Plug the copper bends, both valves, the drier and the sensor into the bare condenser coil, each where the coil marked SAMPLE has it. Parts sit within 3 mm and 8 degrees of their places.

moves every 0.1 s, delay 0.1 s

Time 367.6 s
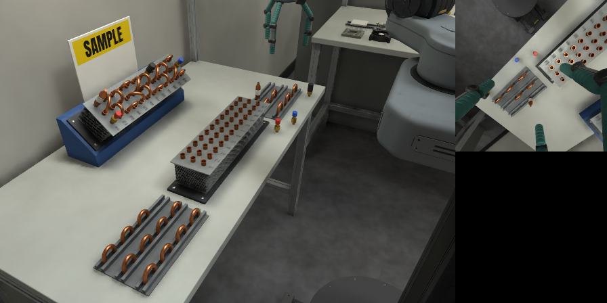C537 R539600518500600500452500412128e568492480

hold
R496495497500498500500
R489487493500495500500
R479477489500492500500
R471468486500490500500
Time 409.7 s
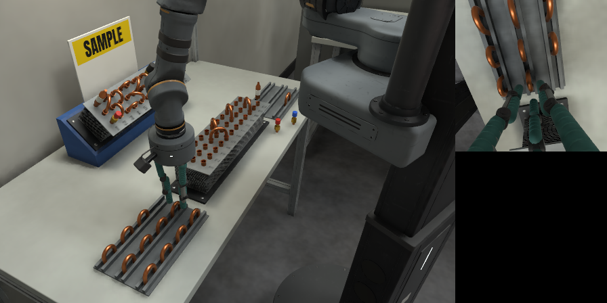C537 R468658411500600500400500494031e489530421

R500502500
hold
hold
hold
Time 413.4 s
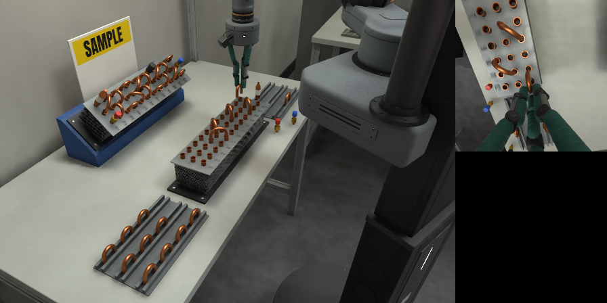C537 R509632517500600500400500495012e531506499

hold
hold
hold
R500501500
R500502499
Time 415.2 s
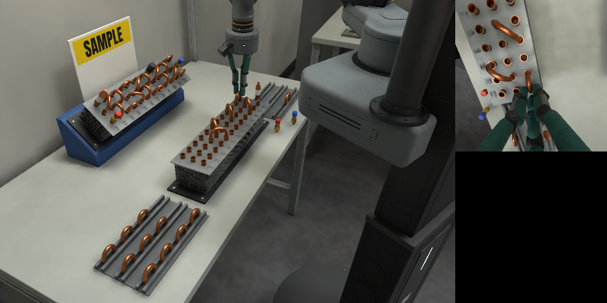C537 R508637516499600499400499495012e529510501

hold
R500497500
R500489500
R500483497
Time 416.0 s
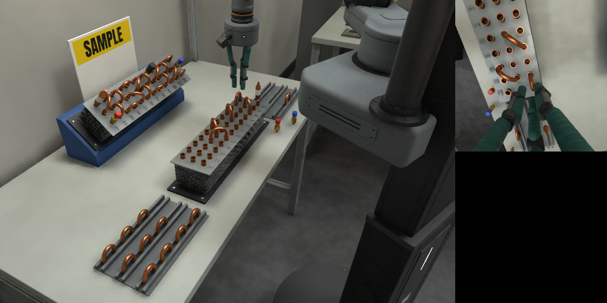C537 R507629512499600499400499495019e532504495

R485499450
R485499448
R485498449
R484499449499500499500
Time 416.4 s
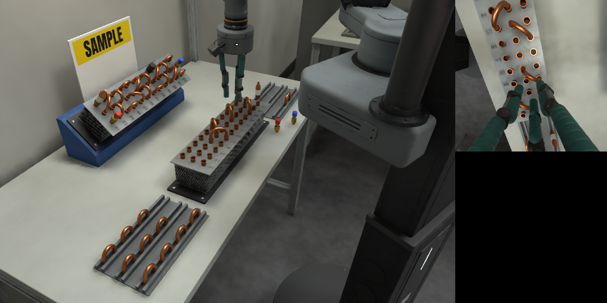C537 R502628491498600500400498495031e525500482

R485499450
R485500450
R486501451500500500500
R486501451
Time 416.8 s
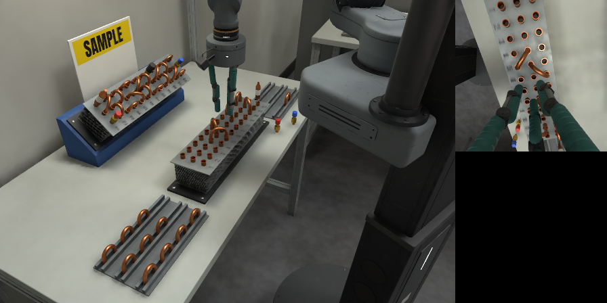C537 R496627468499600500400499495031e517498466

R486501450
R486501450
R485501449499501500500
R484501448
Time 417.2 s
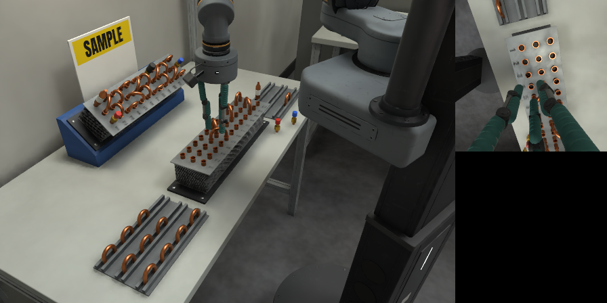C537 R490628446499600500400499495031e511499449

R483501447
R485505449500500500500
R487513451
R490523456
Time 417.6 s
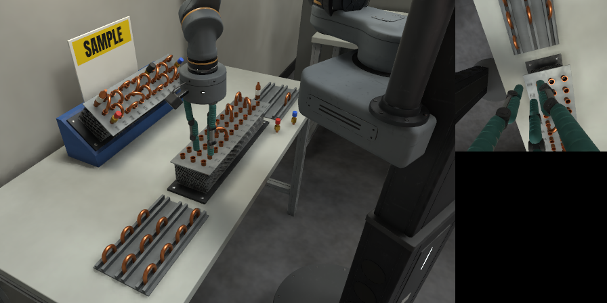C537 R484629423500600500400500496031e506501432

R492532462e486530469
R493536471
R496532483
R497525492
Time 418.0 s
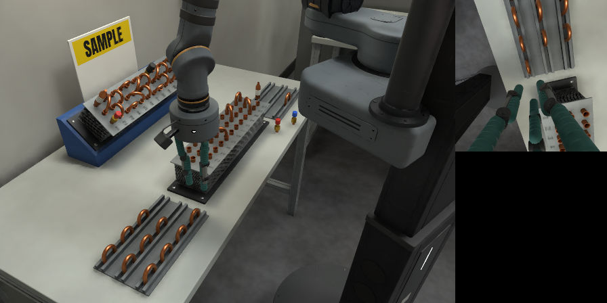C537 R481642407500600501400500496031e500513418

R498517497
R499510500
hold
R500500501
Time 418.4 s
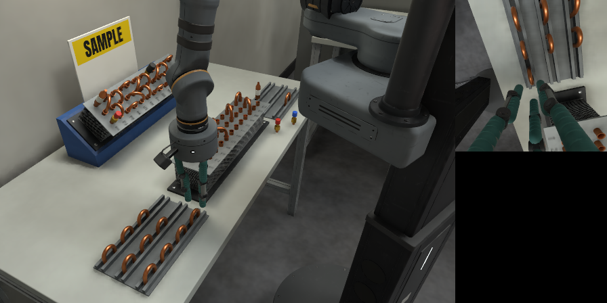C537 R480650404500600500400500496031e497520414

hold
hold
R500506500500499500500
R499512501500498499500
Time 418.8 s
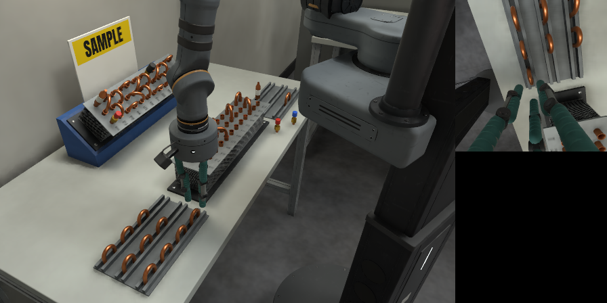C537 R480650404500600500400500496031e497520415

R498515500
R498515499
R500512499
R500508500500500501469
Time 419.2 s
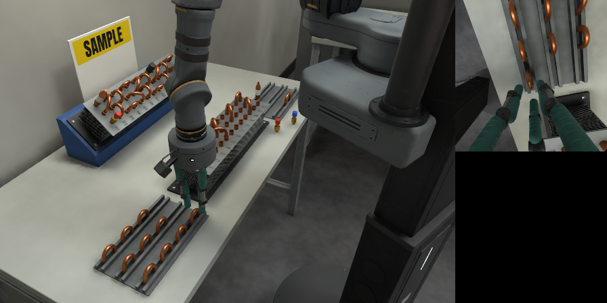C537 R480655404501600500400501495031e494526414

R500504500
R500502500
hold
hold
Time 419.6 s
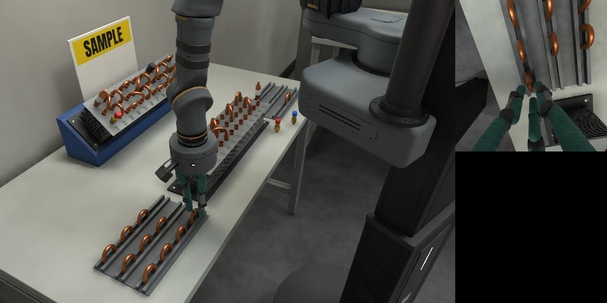C537 R480658404500600500400500495023e494528413

hold
hold
hold
hold
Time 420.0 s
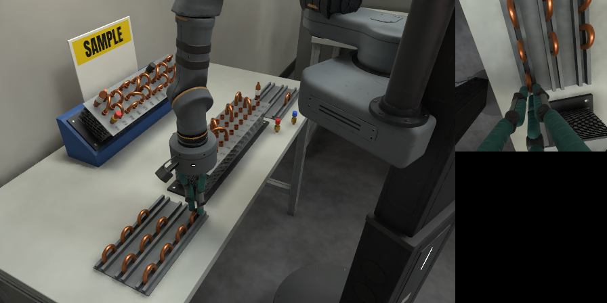C537 R480658404500600500400500495012e494528413

R500492501
R501482502
R503468507
R506458514
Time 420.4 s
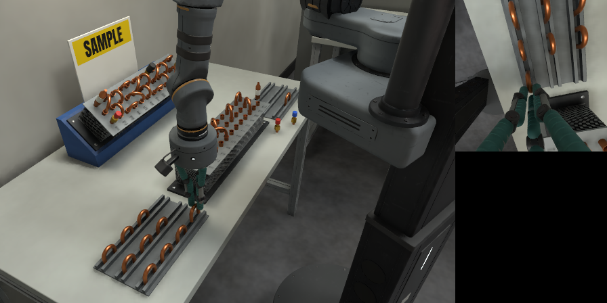C537 R480655405500600500400500494012e495524414

R510456522
R513459529
R515462532
R517464535
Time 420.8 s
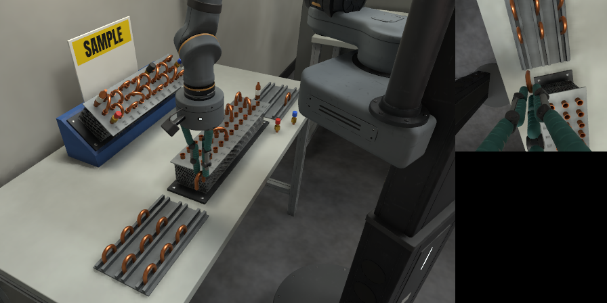C537 R483637414499600500400499494012e503508424

R519469539
R520476543
R520486546
R521494549
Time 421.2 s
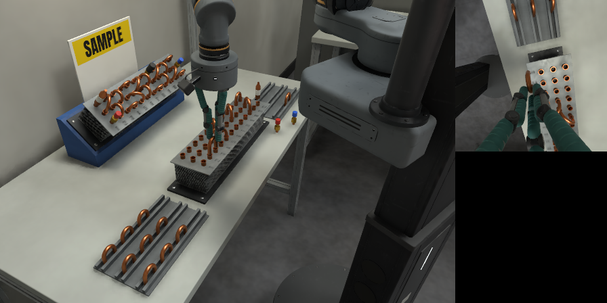C537 R492622433499600500400499494012e514495439

R522499551
R521501552
R522502552
R522501551
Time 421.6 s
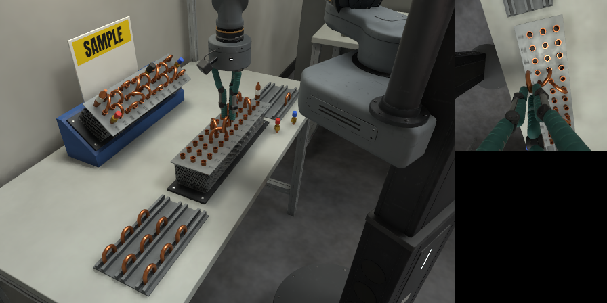C537 R499622453500600500400500495012e520493455

R522500550
R523499550
R524499550
R523500550
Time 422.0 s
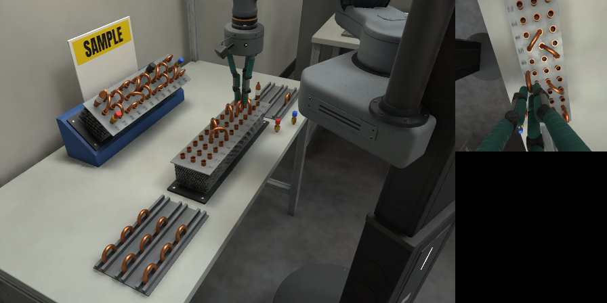C537 R510622478500600499400500494012e528492471

R522499550
R520499548
R519503544
R517510538
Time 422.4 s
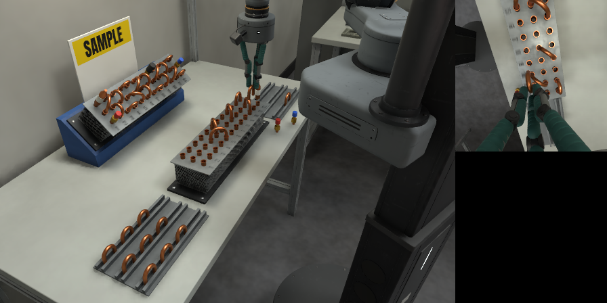C537 R518622499500600499400500495012e538493485

R512519526
R507524515
R503520506
R501512501
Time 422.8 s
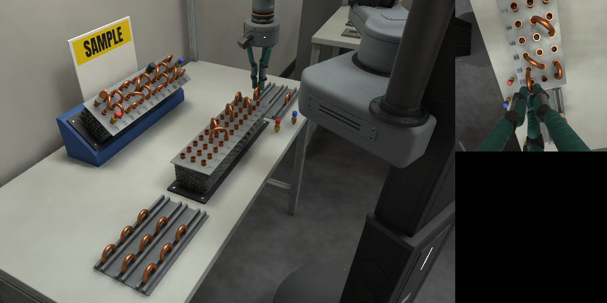C537 R523630509500600499400500495012e539500496

R500505499
hold
hold
hold
R499501500499500500500
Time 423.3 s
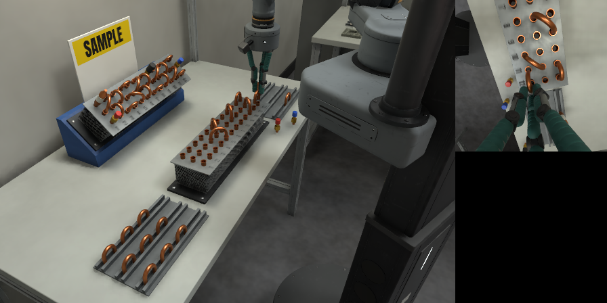C537 R523632509500600500400500495012e538502497

R499504499
R499505499498500501500
R498505499
R499505499
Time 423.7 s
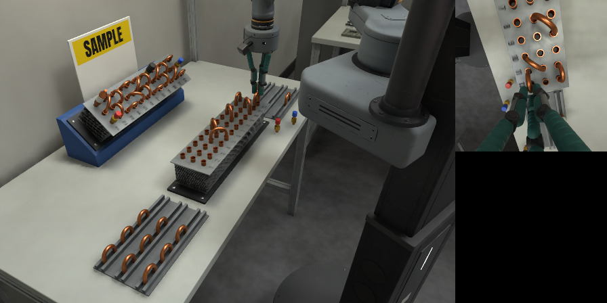C537 R523633509500600499400500495012e538504498

R500505499
R500505500
R500506500
R500506500
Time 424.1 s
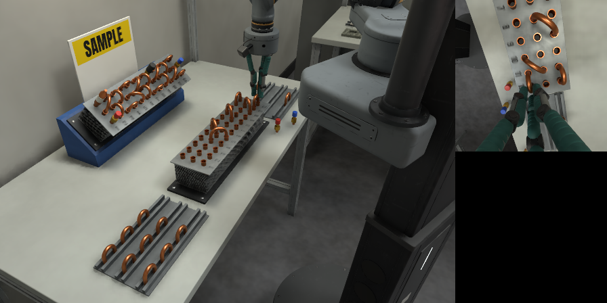C537 R522635509499600498400499495012e537505499

hold
hold
R500500500500500500514
R500500500500500500507
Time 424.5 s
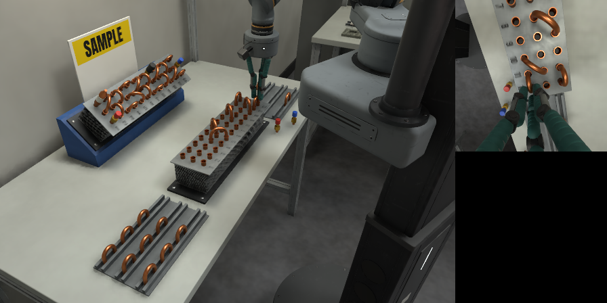C537 R522637509499600498400499494012e536507499

hold
hold
hold
R500495501
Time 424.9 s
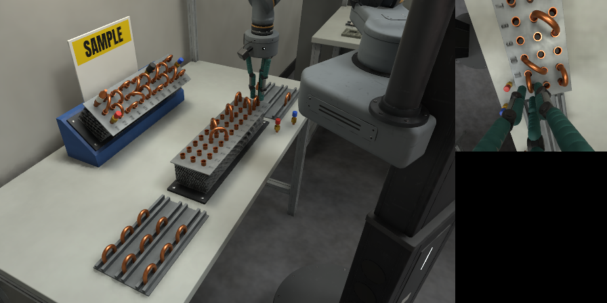C537 R522637509499600498400499494019e536507499

R499488501
R497483496
R493480489
R487484478
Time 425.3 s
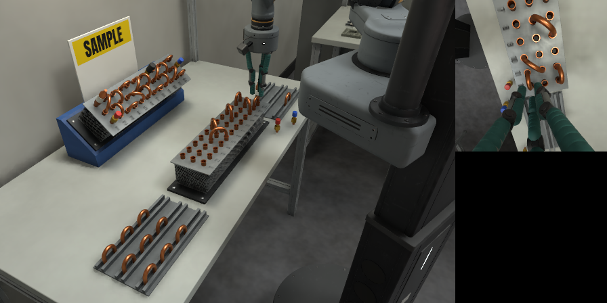C537 R522632508499600498400499494019e538503497

R479492465500500500512
R475499458
R475500457e476499471
R474500456e476499469
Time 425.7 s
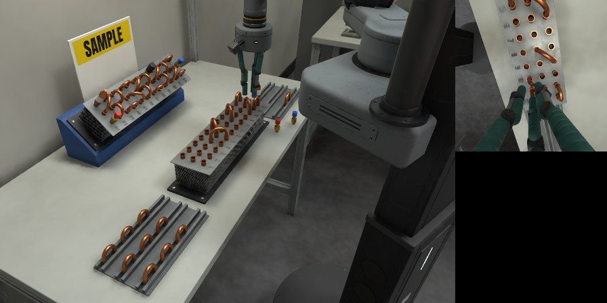C537 R514628495499600498400499495023e531498487

R473500454e474500467
R471501452e473502465
R470500454500500499500e475499464
R472499455
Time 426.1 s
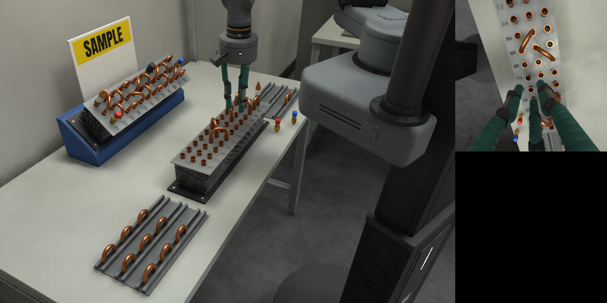C537 R503628474499600499400499495031e520498472

R473498455500500500500
R474498455
R473497455
R473498454
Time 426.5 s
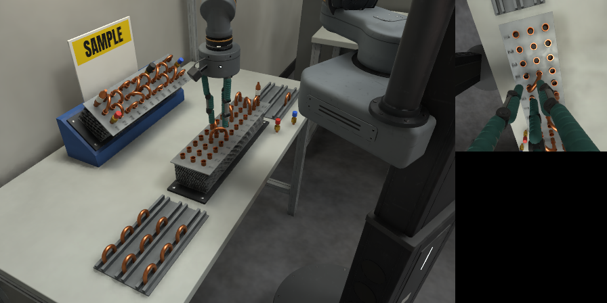C537 R492628454500600499400500495031e511498455

R472498454
R472500454500500500500
R472503455
R472504455
